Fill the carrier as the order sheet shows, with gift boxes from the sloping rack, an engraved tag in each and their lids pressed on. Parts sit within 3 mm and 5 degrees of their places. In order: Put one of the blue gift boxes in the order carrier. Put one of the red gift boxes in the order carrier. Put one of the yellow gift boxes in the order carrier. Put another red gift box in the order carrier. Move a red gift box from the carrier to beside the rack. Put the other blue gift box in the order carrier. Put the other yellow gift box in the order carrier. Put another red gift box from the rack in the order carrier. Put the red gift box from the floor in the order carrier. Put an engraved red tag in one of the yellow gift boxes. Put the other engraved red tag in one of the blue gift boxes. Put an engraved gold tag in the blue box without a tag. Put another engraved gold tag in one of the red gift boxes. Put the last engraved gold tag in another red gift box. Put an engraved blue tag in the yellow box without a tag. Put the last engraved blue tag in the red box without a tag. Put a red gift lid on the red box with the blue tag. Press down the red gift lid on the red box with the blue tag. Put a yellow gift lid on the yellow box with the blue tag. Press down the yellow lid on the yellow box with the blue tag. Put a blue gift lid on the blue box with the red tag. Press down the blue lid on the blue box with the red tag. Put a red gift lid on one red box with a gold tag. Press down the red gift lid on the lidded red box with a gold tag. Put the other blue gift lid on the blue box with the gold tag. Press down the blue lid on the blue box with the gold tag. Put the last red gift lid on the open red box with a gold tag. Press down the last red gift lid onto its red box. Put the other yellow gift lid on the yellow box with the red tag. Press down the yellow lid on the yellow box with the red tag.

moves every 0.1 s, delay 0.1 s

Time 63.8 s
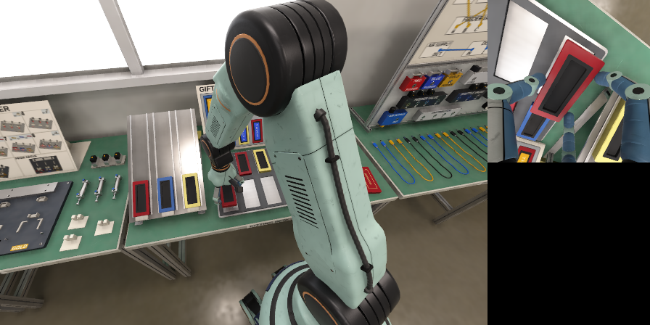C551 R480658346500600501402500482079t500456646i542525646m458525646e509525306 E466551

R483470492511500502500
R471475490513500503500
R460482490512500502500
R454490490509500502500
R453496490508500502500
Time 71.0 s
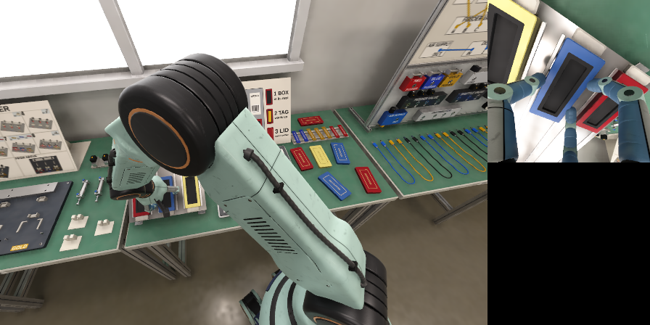C551 R425655339493592540402500481061t500456647i528521646m471521645e484533293 E466551

Rt500511498i497493499m503493499
R500499499t500512498i496492499m504492499
R500495498
R500491496i498493499m503493499
R501485493t500511498i499493499m501494499
R504481491t500510498i500494499m500494499
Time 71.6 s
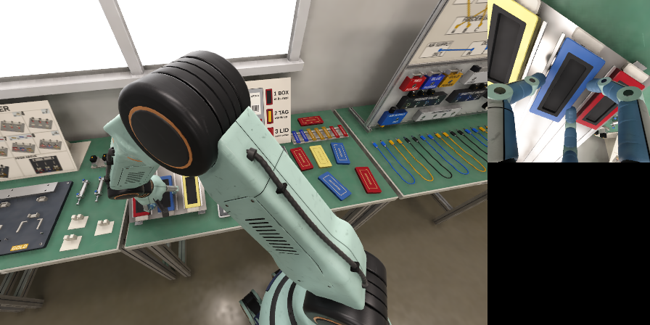C551 R425653339493591540402500481060t500456647i528521646m472520645e485532292 E466551

R511480494499500500500t500509499i501494500m499494500
R520484498497500499500
R530489505494500499500t500510498i499494499m501494499
R538495512493501498500
R541498515493501498500
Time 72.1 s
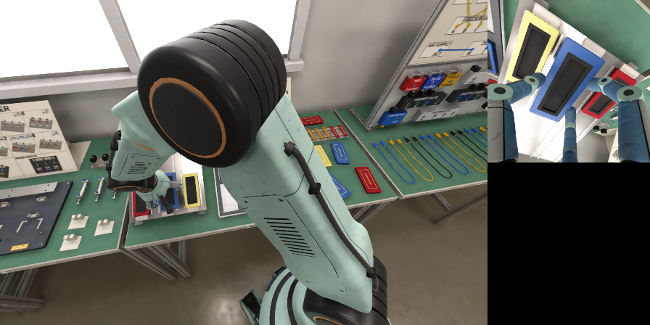C551 R433644337493593536402500481061t500455647i529521646m471520646e494524290 E466551

R540499516492500498500i499494499m501494499
R541499516492500498500t500512498i498493499m502493499
R542499515492500498500i497493499
R543499514492500498500
R543499514493500498500
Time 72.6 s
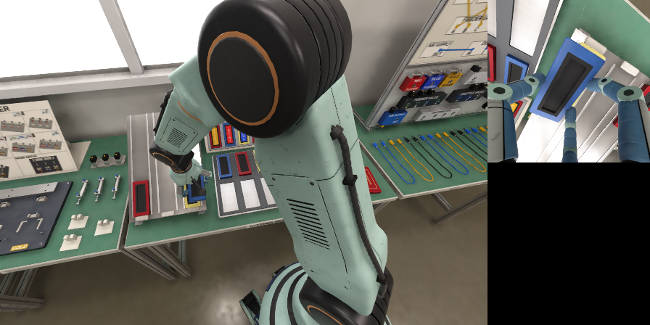C551 R456644345496598522402500482060t500455647i528520646m472520645e506520294 E466551

R543502512493500498500i498493499
R545506510493500498500
R545511507493500498500
R542515503495500499500t500511498i499494499m501493499
R541520501495500499500
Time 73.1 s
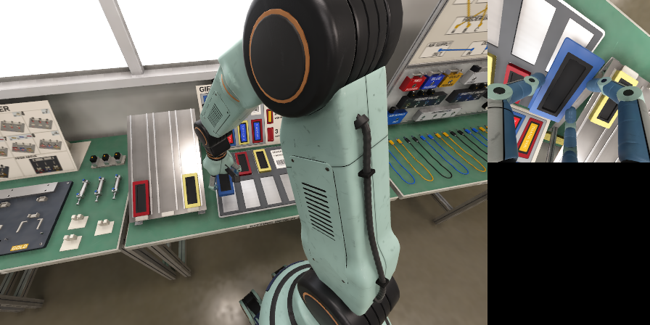C551 R480646350498600508402500482060t500455647i528520646m472520645e515518298 E466551

R537522501496500498500
R530521501496500498500i499493499
R523519501497500499500
R517519501
R512519501
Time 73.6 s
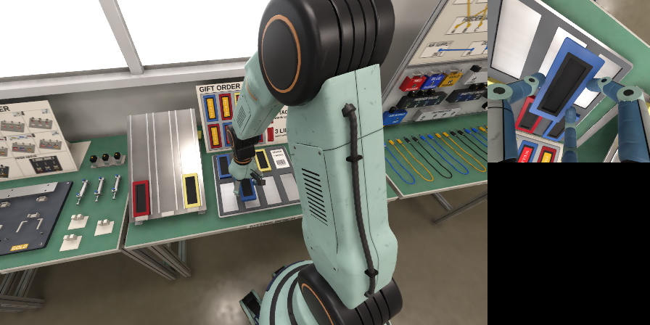C551 R498657351499600500402499482060t500455647i528520646m472520645e518522307 E466551

R507515501
R504511501
R502506500
hold
hold
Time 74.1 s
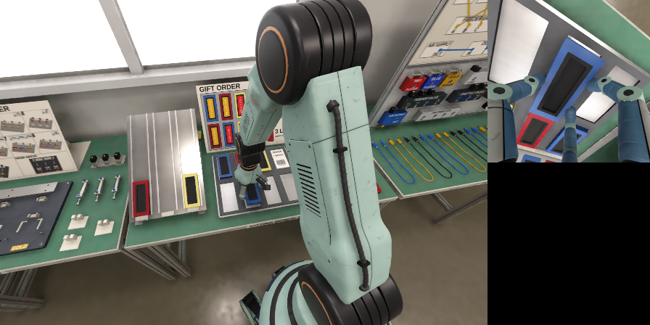C551 R502664351500600500402500482060t500455647i528520646m472520645e517525312 E466551

R499504500
R498507500
R498509499
R498508499
R499507499
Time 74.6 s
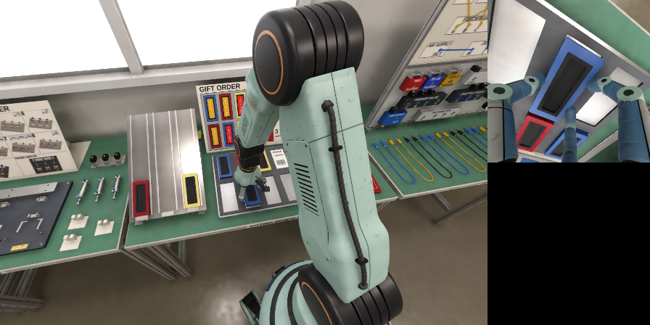C551 R502667351500600500402500482060t500455647i528520646m472520645e516527314 E466551

R499506499
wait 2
R500501500t500513498i498492498m502492498
Rt500510499i498495499m503495499
Rt500503500i499498500m500498500
Rt500499500i501501500m499501500
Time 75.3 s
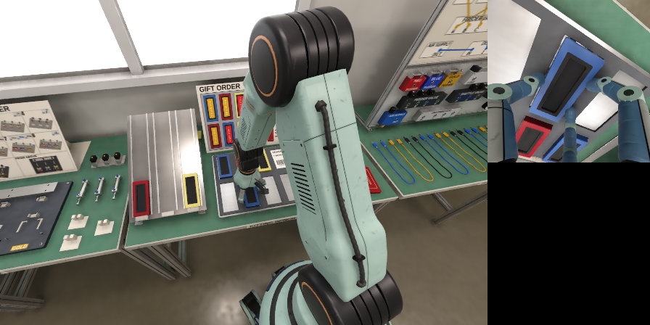C551 R501669351500600500402500482060t500455646i528520645m472520645e515528315 E466551

Rt500497500i503502500m497501500
Rt500495500i505502500m495502500
Rt500485500i521509501m480509501
Rt500483500i524509501m477510501
Ri525509500m477509500
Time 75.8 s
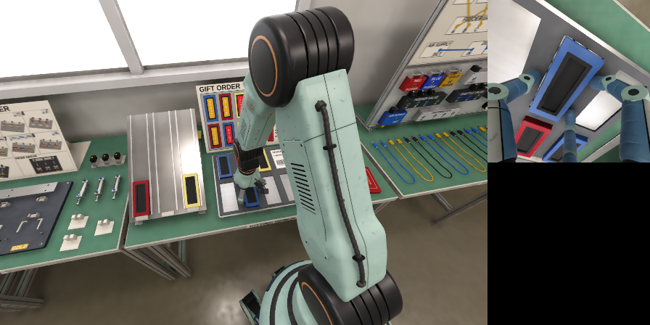C551 R501669351500600500402500482073t500448647i533523645m466523646e515528315 E466551

Rt500501500i518506499m483506499
Rt500507500i511504499
Rt500507500i505502499m496501499
Rt500507500i493497501m507497501
R500500500t500512500i482491502m517491502
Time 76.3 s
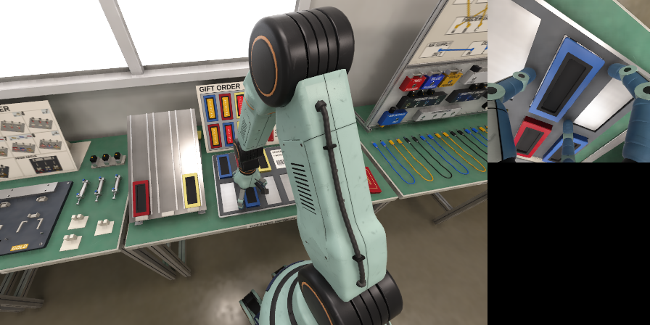C551 R501669351500600500402500482113t500442646i559532645m441532645e515528315 E466551

Rt500516499i475488500m524488500
Ri480490500m519490500
Rt500508499i486492499m514493499
Rt500489500i511506500m489506500
Rt500486500i516508500m485508500
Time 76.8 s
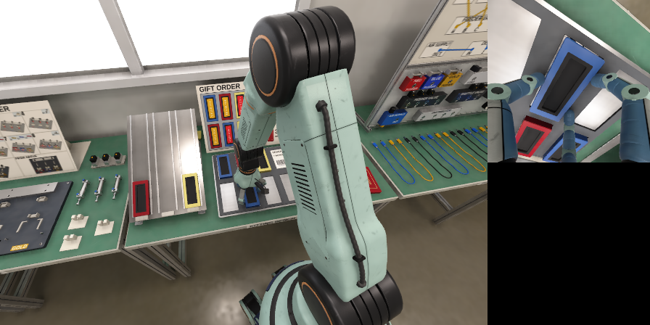C551 R501669351500600500402500482071t500454646i536522646m464522646e515528315 E466551

Rt500486500i518509500m483509500
Rt500496500i513507499m488506499
Rt500502500m492504499
Rm496502499
R500499500i498499501m499500500
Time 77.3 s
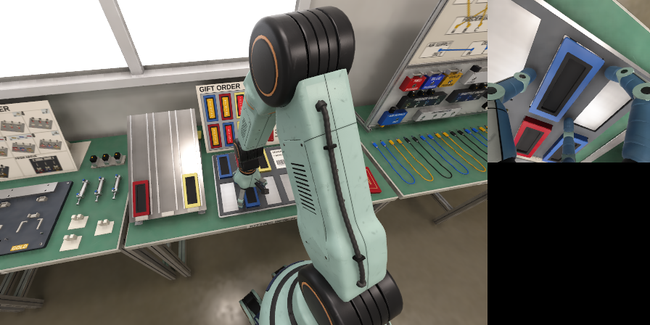C551 R501669350500600500402500482107t500442646i555532646m445532646e515528315 E466551

R500498500i494497501m505497501
R500498500i493496501m507496501
R500497500
R500496500
R500496500
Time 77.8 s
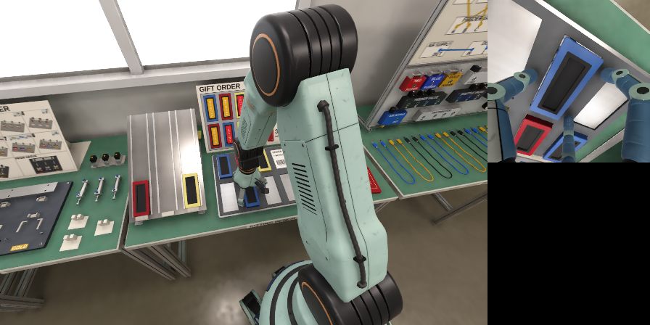C551 R501668350500600500402500482098t500443646i549528647m450528647e516528315 E466551

R500495500
R500493500
R500492500
hold
hold
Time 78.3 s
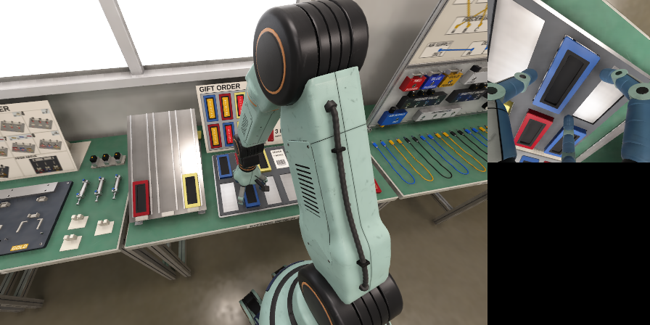C551 R501665351500600500402500482097t500443646i549528647m451528647e517526312 E466551

R500500500
hold
E501500
E513503
E536507
E566513
E596518
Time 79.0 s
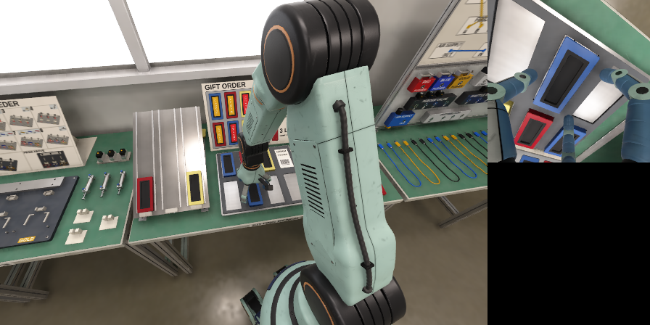C552 R508665350500600500401500487097t500443646i549528647m451528647e521525311 E469551

E622523
E642527
E657530
E663531
E660531
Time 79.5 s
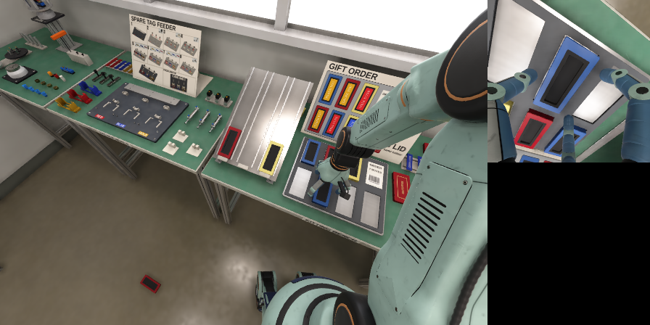C559 R578662322500600500413500550097t500443646i549528647m451528647e565523282 E507558

E648529
E630525
E606520
E576514
hold
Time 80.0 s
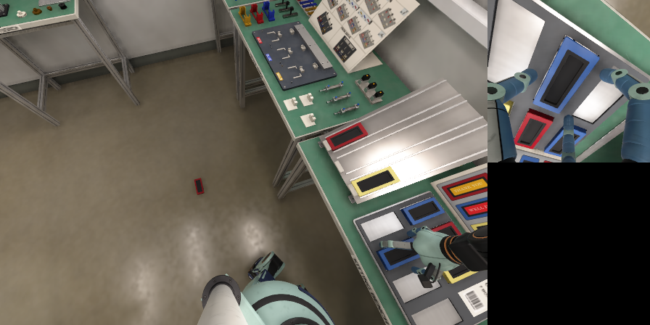C568 R618660242500600500473500596097t500443646i549528647m451528647e581521224 E551567

hold
hold
hold
hold
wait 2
R500496500
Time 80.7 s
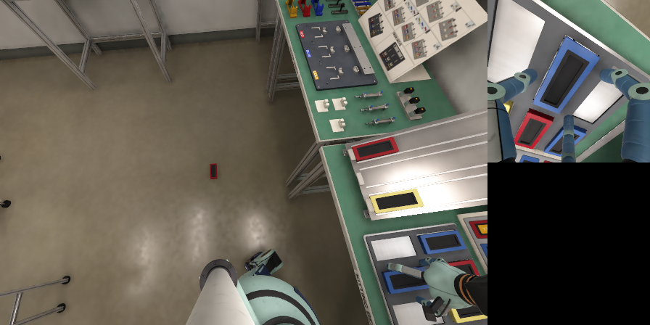C569 R618659225500600500488500599097t500443646i549528647m451528647e578520212 E560569

R501491501
R500484504
R498479509
R497477517500500498500
R496478525500500495500
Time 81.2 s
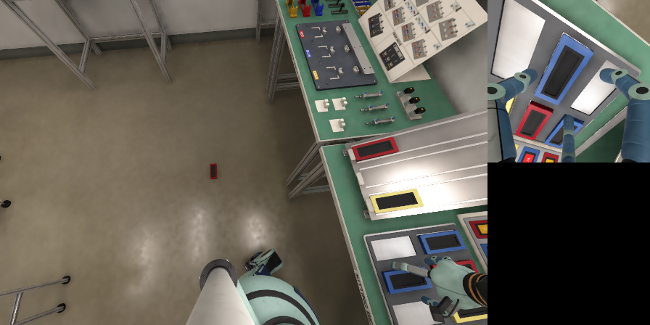C569 R617653227500600500488500599097t500443646i549528647m451528647e573517211 E560569

R493480534501500493500
R492482540501500493500
R492484542501500493500
R492487544502500492500
R492490545502500490500
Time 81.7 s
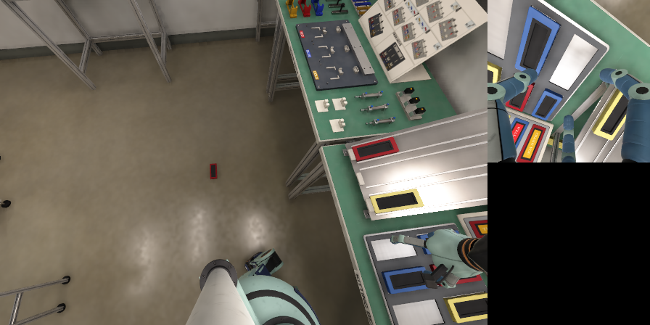C569 R614642245512599501488501599097t500443646i549528647m451528647e562512214 E560569

R492493545502500489500
R492496545502500489500
R492498544502500489500
R494502538502500490500
R497506531502500491500
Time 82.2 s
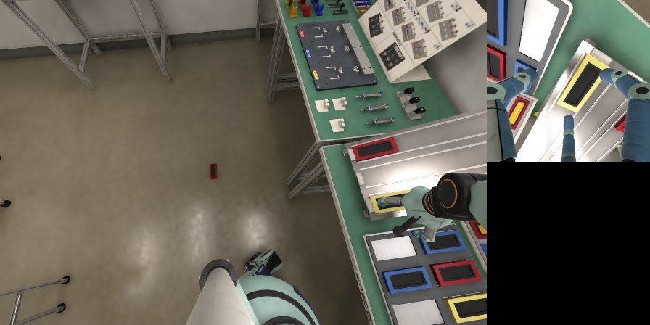C569 R611639268530595503488501599097t500443646i549528647m451528647e557513223 E560569

R502512519501500495500
R506516511501500498500
R508518505
R508518501
R507514500
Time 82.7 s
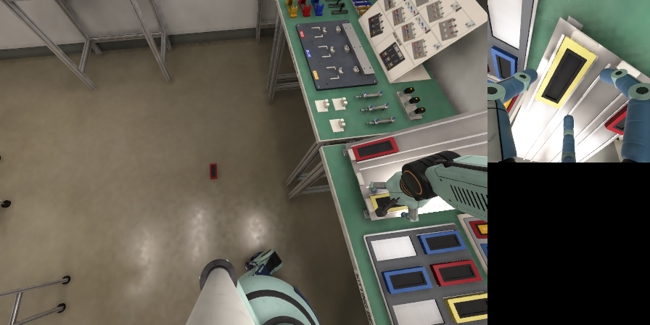C569 R612645280540592504488500599097t500443646i549528647m451528647e560518233 E560569

R505510500
R503508500
R503507500
hold
hold
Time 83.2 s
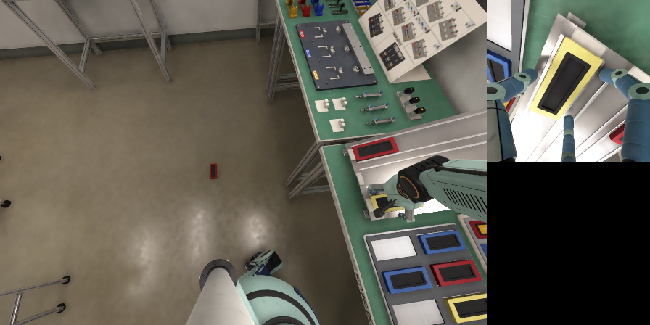C569 R615651280540592505488500599097t500443646i549528647m451528647e564522236 E560569

hold
hold
R500501499
R500502499
R500502499
hold
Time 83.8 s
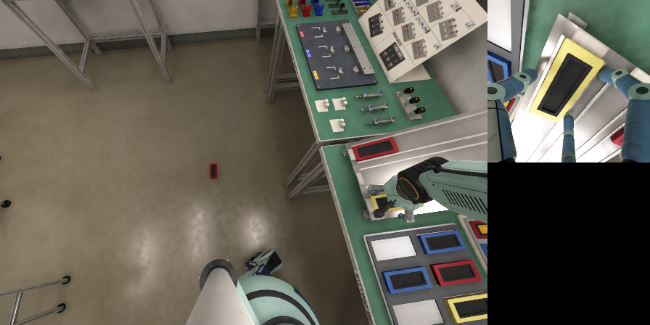C569 R615652280540592505488500599097t500443646i549528647m451528647e564522236 E560569

hold
Rt500504500i495497500m505497500
Rt500510500i490494500m510494500
Rt500510500i501500500m510494500
Rt500509500i503501500m510493500
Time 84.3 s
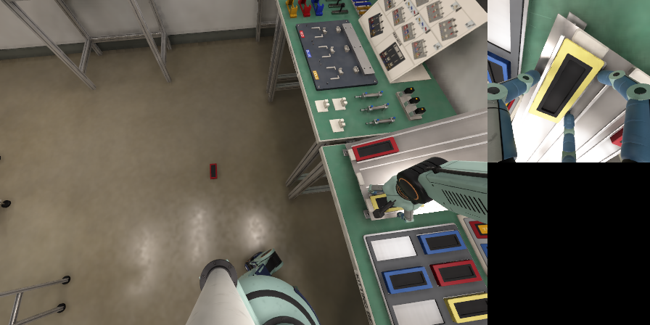C569 R615652280540592505488500599086t500450646i544527647m456527647e564522236 E560569

Rt500499501i499498500m500498500
Rt500503500i490494499m505495499
Rt500508499i483490498m511491498
Rt500514497i480487496m517487496
hold
